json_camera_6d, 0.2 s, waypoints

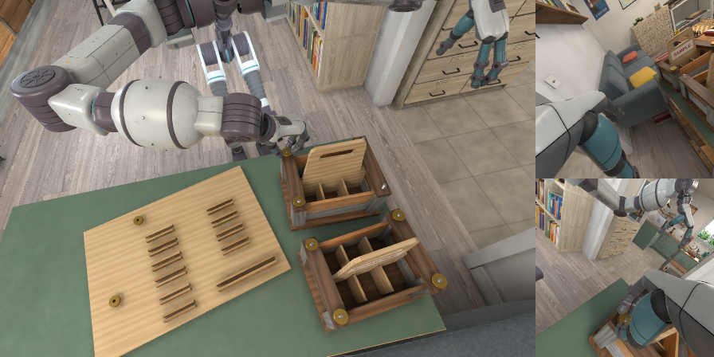R 54 -84 748, 8 49 87, 87 -47 18, 18, tips 22 38 152, 33 74 153, 9 78 153. L 511 -303 684, 8 50 86, -34 -80 49, 119, tips 21 14 152, 30 -130 154, 6 -130 154. Camera 1523, -7 -50 -86
{"right": {"position": [0.054, -0.084, 0.748], "rotation": [-0.491, -0.739, 0.461, 0.867, -0.465, 0.178], "gripper": 0.018, "thumb": [0.022, 0.038, 0.152], "index": [0.033, 0.074, 0.153], "middle": [0.009, 0.078, 0.153]}, "left": {"position": [0.511, -0.303, 0.684], "rotation": [-0.937, 0.333, -0.106, -0.340, -0.800, 0.494], "gripper": 0.119, "thumb": [0.021, 0.014, 0.152], "index": [0.030, -0.130, 0.154], "middle": [0.006, -0.130, 0.154]}}

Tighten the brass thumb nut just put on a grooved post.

{"right": {"position": [0.054, -0.088, 0.748], "rotation": [-0.200, -0.846, 0.494, 0.975, -0.224, 0.010], "gripper": 0.003, "thumb": [0.025, 0.068, 0.141], "index": [0.031, 0.062, 0.149], "middle": [0.008, 0.064, 0.148]}, "left": {"position": [0.512, -0.304, 0.684], "rotation": [-0.937, 0.334, -0.105, -0.341, -0.800, 0.495], "gripper": 0.119, "thumb": [0.021, 0.014, 0.152], "index": [0.030, -0.130, 0.154], "middle": [0.006, -0.130, 0.154]}}
